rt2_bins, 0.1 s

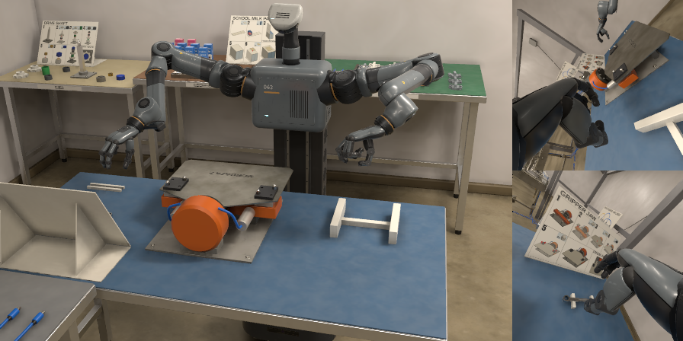R 573 -476 176, 32 -15 -94, 84 -42 35, 57, tips 17 12 124, 27 86 125, 6 86 125, -13 40 66. L 538 304 233, 35 -14 -92, -25 94 -24, 16, tips 17 -23 108, 26 -69 109, 6 -44 75, -13 -40 67. Base. Camera 2228 515 990, -87 -27 -41, -28 96 -3

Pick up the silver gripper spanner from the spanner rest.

0 135 118 116 122 132 139 154 129 130 128 128 125 128 128 125 128 128 128 128 128 128 128 128 128 128 212 128 128 128 128 128 128 128 128 128 128 128 128 128 128 128
